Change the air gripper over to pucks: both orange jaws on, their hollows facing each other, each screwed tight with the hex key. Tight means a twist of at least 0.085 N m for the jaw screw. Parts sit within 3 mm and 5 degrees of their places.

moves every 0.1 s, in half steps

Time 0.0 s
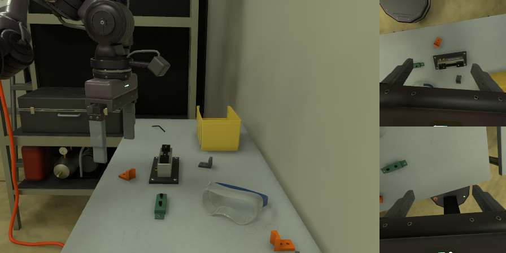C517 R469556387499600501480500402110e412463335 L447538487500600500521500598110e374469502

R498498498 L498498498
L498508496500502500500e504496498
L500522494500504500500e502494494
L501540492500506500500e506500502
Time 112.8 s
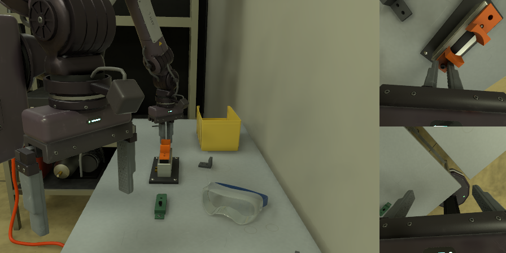C517 R472556336500600501439500421110e398464314 L482598506500600501425501434016e458465466

L498498498500440500500
L498498500500442500500
L498498500500442498500
L498500500500440498500
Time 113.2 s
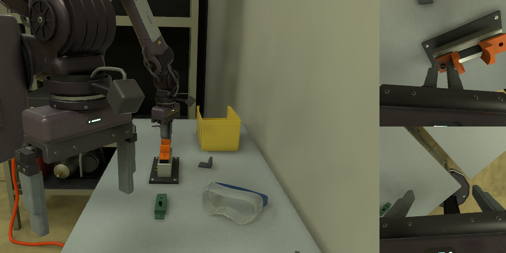C517 R472556336500600501439500421110e398464314 L483598506501600500462501407016e454465469

L496500500500440500500
L498498500500440500500
L498498500500440500500
L498498500500440500500
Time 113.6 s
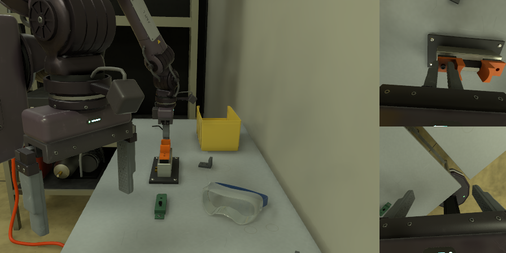C517 R472556336500600501439500421110e398464314 L483598507500600500508500400016e449465472

L496498498500442500500
L496498498500442500500
L498498500500440500500
L498498500500440500500
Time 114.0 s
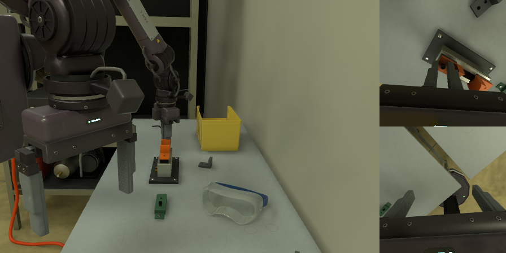C517 R471556336500600501439500421110e398464314 L483598507500600500552500414016e445466475

L498498498500440500500
L498498500500440500500
L498498500500440500500
L498500498500454500500
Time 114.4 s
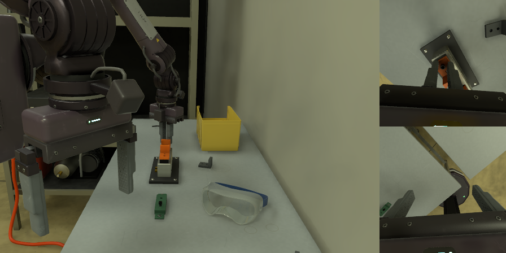C517 R472556336500600501439500421110e398464314 L483598507500600500582500442016e441468479

L498498498500480500500
hold
hold
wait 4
L496500500500500500497
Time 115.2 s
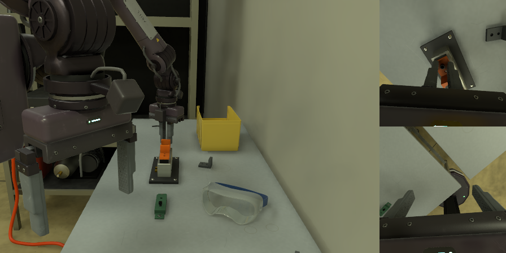C517 R472556336500600501439500421110e398464314 L483598507500600500586500449016e440468479

hold
L498498500
hold
L498498500500500500497
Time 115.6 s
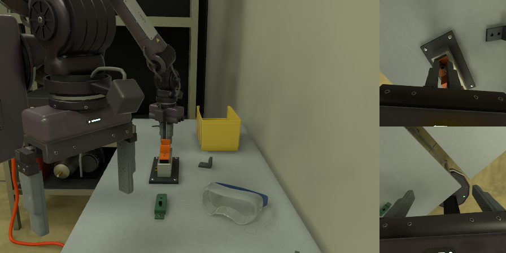C517 R472556336500600501439500421110e398464314 L483598507499600500586500449013e441468479

hold
L496498498500500500497
hold
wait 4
L498498500
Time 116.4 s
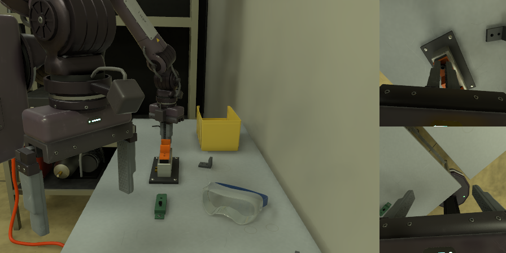C517 R471556336500600501439500421110e398464314 L483598507499600500586501450009e441468479

hold
hold
hold
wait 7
L498498500500518498500
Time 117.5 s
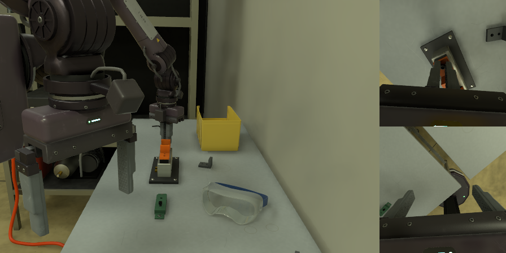C517 R471556336500600501439500421110e398464314 L483598507499600500586501449009e441468479

L498498498500550498500
L498498498502570500500
L498498498502576500500
L498498498500578500500
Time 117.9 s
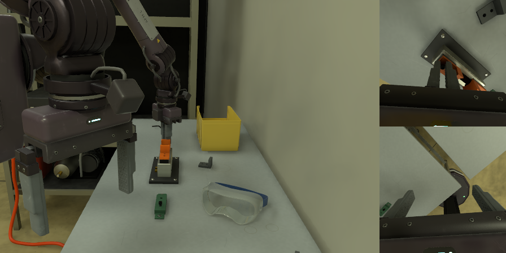C517 R472556336500600501439500421110e398464314 L483598507500600501554501416009e445466476

L498498498500578500500
L498498498500578500500
L498498500500576500500
L498498500500576500500
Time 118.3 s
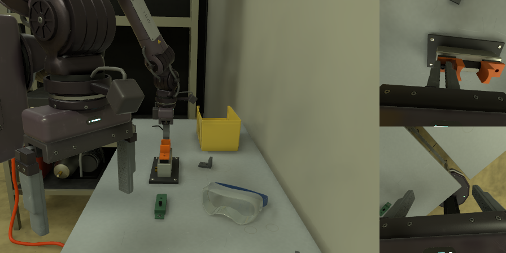C517 R471556336500600501439500421110e398464314 L483598506500600501504501400009e450465472

L498498500500578500500
L498498500500578500500
L498498500500576500500
L496498500500576500500
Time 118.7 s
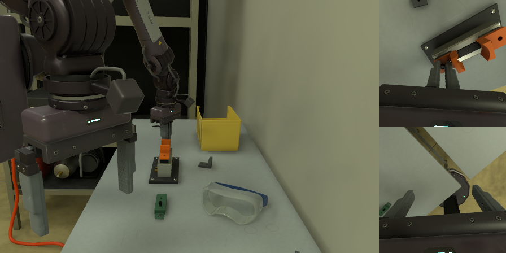C517 R471556336500600501439500421110e398464314 L483598506500600501441501419009e456465468

L496498500500578500500
L496498500500578500500
L496498500500576500500
L496498500500576500500
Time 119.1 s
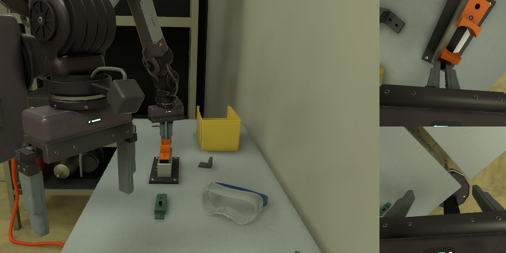C517 R472556336500600501439500421110e398464314 L482598506501600500406501466009e461466464

L496498500502578500500
L496498500502578500500
L498498500500576500500
L498498500500576500500
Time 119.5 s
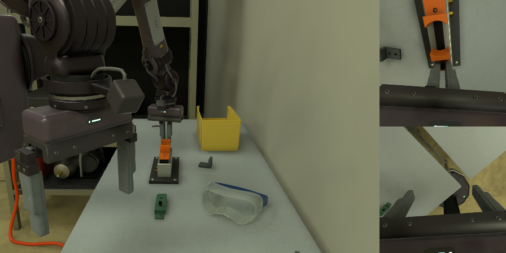C517 R472556336500600501439500421110e398464314 L482598506501600500403501525009e467467460

L498498500500560500500
L498498500500528500500
hold
hold
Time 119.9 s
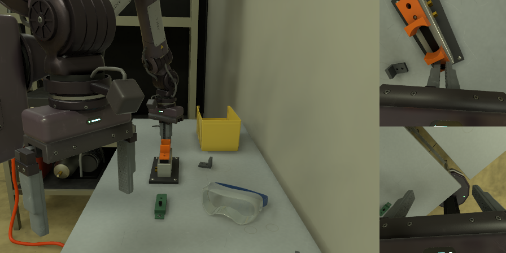C517 R472556336500600501439500421110e398464314 L482598506501600500414501550009e469468459

L498498500500500500508
hold
hold
hold
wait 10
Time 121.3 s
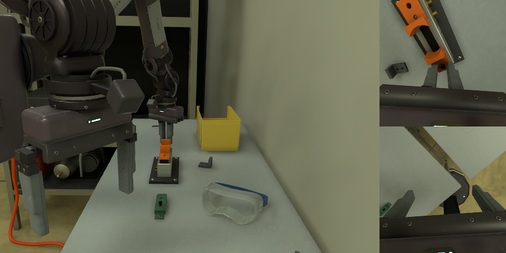C517 R472556336500600501439500421110e398464314 L482598506501600500414501550017e469468459

L496498500500486500500
L496498500500462500500
L498498500500446498500
L498498500500440500500
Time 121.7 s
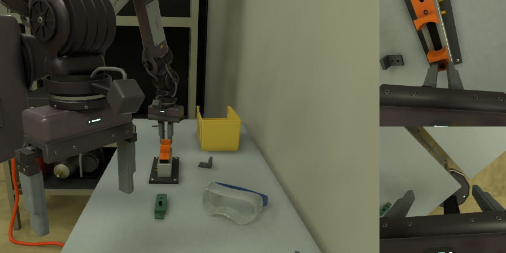C517 R472556336500600501439500421110e398464314 L482598506501600500406501533017e467467460

L496498500500440500500
L498498500500440500500
L498498500500440500500
L498498500500440500500
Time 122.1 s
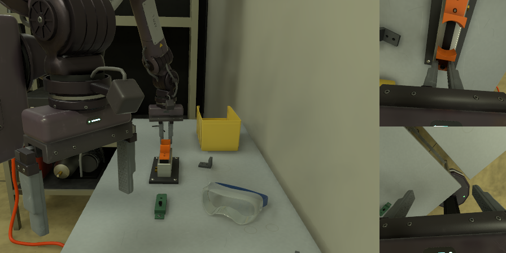C517 R472556336500600501439500421110e398464314 L482598506501600500402501481017e463466463

L498498500500440500500
L498498500500440500500
L498498500500440500500
L496498498502440500500
